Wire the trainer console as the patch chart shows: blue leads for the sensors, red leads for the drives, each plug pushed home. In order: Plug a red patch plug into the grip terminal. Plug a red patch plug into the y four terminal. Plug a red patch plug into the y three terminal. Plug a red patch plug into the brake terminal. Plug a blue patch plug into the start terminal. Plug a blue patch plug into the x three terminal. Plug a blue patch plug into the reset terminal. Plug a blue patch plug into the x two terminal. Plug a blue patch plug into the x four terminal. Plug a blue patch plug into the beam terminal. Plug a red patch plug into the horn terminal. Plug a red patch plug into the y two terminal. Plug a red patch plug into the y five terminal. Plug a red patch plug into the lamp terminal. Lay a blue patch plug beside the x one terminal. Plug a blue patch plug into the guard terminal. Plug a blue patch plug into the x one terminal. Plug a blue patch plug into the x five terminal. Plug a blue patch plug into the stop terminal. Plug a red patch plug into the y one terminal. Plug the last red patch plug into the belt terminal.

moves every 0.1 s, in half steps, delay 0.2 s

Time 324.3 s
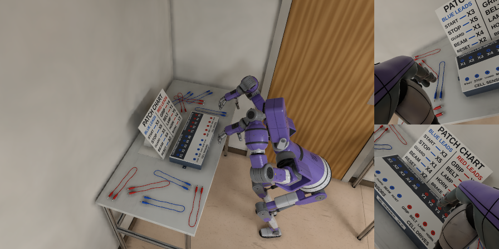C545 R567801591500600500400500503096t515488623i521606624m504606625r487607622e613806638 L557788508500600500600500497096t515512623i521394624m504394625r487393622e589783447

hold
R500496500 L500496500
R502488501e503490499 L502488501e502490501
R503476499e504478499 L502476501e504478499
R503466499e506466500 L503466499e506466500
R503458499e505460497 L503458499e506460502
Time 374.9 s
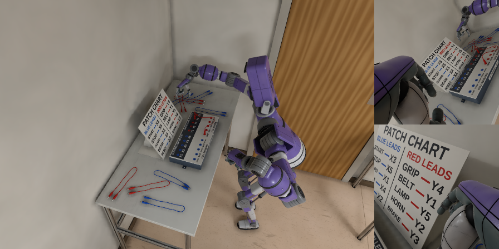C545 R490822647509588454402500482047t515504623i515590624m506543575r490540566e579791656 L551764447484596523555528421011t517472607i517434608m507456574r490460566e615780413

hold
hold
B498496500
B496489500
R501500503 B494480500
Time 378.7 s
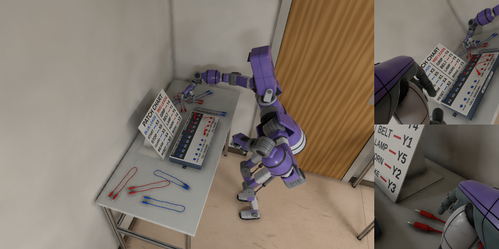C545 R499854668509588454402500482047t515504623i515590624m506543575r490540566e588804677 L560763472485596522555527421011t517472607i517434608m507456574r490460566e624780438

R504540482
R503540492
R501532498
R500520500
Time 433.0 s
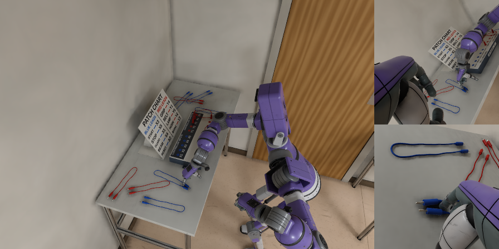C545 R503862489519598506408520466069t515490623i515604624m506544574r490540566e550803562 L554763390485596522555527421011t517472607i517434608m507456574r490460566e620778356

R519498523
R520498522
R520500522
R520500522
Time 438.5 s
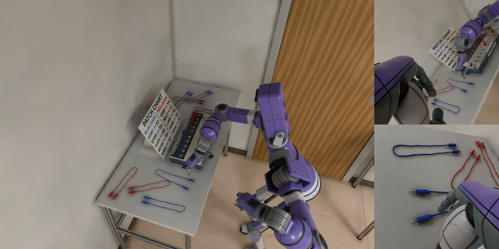C545 R509847499524597510411526462053t515500624i515593625m506544574r490540566e553795572 L554763390485596522555527421011t517472607i517434608m507456574r490460566e620778356

R465496505477452463500i501490486
R465500499465454473500t500511491i501490493
R462504494453456482500t500511497i501490499
R458514492445462494500t501510499i501490500
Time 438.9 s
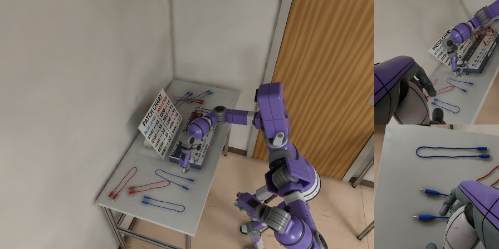C545 R502844501546588512438542433030t517515608i516577608m506544574r490540566e548793564 L554763390485596522555527421011t517472607i517434608m507456574r490460566e620778356

R456526492444470504500t501508499i501494499
R460542493452480511500t500498500i500498499
R469550492464488513500t500501498i501494497m500500498r500500498
R482546496480494508500t500497500i500498500m501500500r500499500
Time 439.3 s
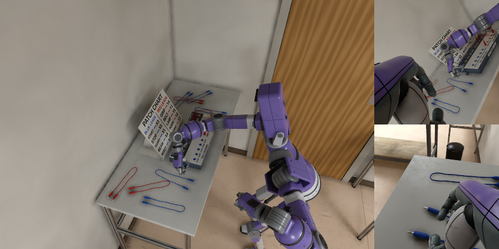C545 R494848498548587491459513410013t517527606i517567608m506544574r490540566e546799554 L554763390485596522555527421011t517472607i517434608m507456574r490460566e620779356

R494534500t500503500r500500501
R499518502t500502500i500498500m500500501r500500501
Rt501509498i502492497m500500497r500501498
Rt500501500i500501500m499500500r500500499
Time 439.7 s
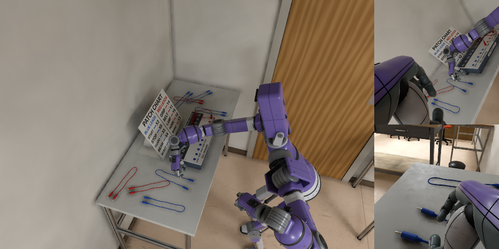C545 R491856497545587482463500407012t517526606i518564607m507543574r490540566e545804547 L554763390485596522555527421011t517472607i517434608m507456574r490460566e620778356

Rt500500501m500500501r500500501
R503500499
R517502493499500502500i499502501r500500501
R534504488
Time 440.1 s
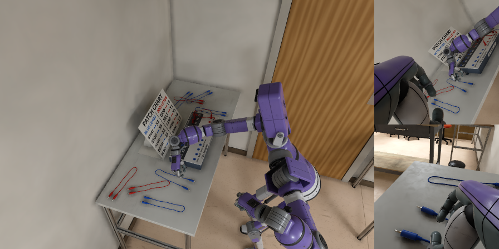C545 R491856497545588482463500407009t517529606i518564607m506543574r490540566e546804547 L554763390485596522555527421011t517472607i517434608m507456574r490460566e620778356

R546514482501502503500e526524553
R549524481
R537538485
R519546494500500500500
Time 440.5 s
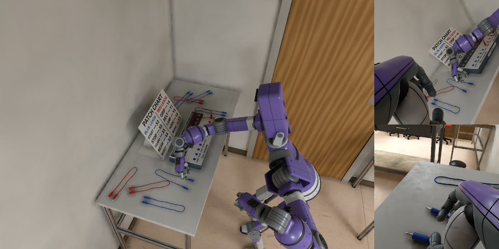C545 R498858494543589483462500407010t517529607i517565608m506543574r490540566e549808554 L554763390485596522555527421011t517472607i517434608m507456574r490460566e620778356

R505540497
R500530500
R498520499
R500512500
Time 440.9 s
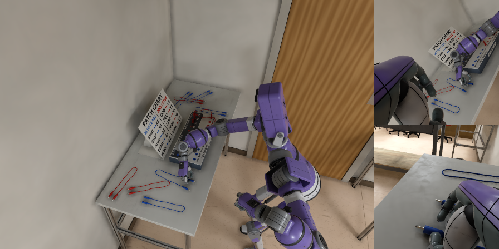C545 R501866493543589483462500408010t517529607i517565608m506543574r490540566e552812556 L554764390485596522555527421011t517472607i517434608m507456574r490460566e620778356

R500506500
hold
hold
hold
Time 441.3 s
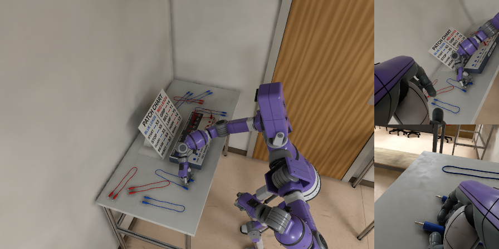C545 R501868493543589483462500407010t517529607i517565608m506543574r490540566e552813555 L554763390485596522555527421011t517472607i517434608m507456574r490460566e620778356

Rt500503500i500497500
Rt501505500i501495500
Ri501495500
Rt500503500i500495500
Ri501495500
Rt500501500i501495500
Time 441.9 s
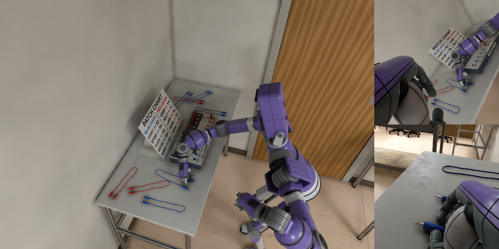C545 R501868493543589483462500407004t518533607i518561608m506543574r490540566e552813555 L554763390485596522555527421011t517472607i517434608m507456574r490460566e620778356

Rt500502500i501495500
Rt500500499i500498499r500500499
Rt500504497i500496497m500500497r500500497
Rt501507495i501493495
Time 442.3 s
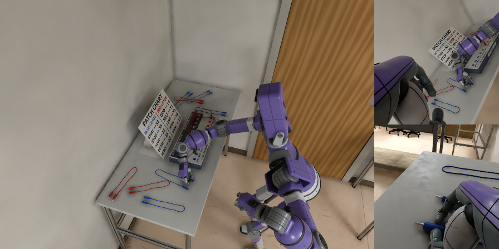C545 R501868493543589483462500407001t518534607i519556609m507543574r490540566e552813555 L554763390485596522555527421011t517472607i517434608m507456574r490460566e620778356

Ri501494496m500500497r500500497
Rt501508497i502493496m500500497r500500497
Rt500505499i501495498m500500497
Rt500504499i501496498m500500497r500500497
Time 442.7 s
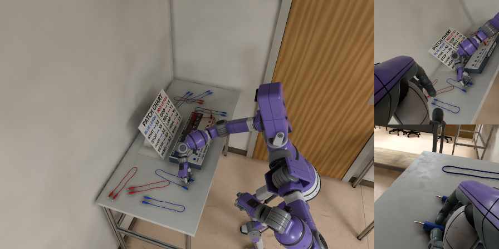C545 R501868493543589483462500407000t518534606i519556608m507543571r490540563e552813555 L554763390485596522555527421011t517472607i517434608m507456574r490460566e620778356

Rm500500497
Rm500500497r500501497
Rm500500497
hold
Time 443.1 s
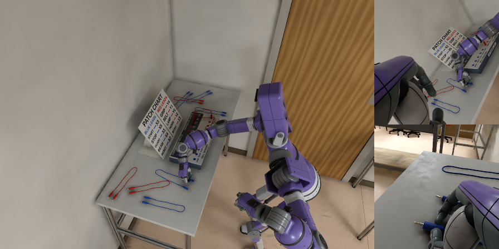C545 R501868493543589483462500407000t518535606i519556608m507544567r490540560e552813555 L554763390485596522555527421011t517472607i517434608m507456574r490460566e620778356

hold
R500492500
R500484500
R500468500
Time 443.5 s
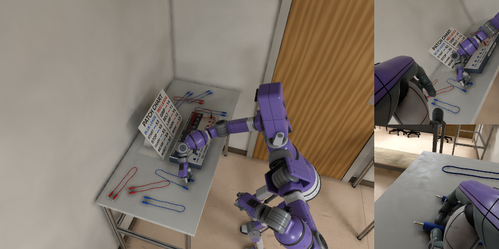C545 R501868493543589483462500407000t518535606i519556608m507544565r490541558e552813555 L554763390485596522555527421011t517472607i517434608m507456574r490460566e620778356

R500452500501500503500
R502436501504496512500
R503428505508492526500
R508430513515488543500i500495497m500501500r500501499e512460563
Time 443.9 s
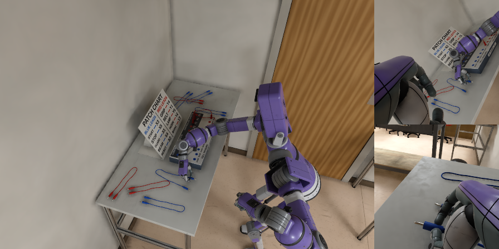C545 R501861493542589483462500407000t518535606i519556608m507544565r490541558e552811557 L554763390485596522555527421011t517472607i517434608m507456574r490460566e620778356

R511440523519486557500m500501499e522458573
R514452528519484563500
R513460532518482565500
R514472534516482565500
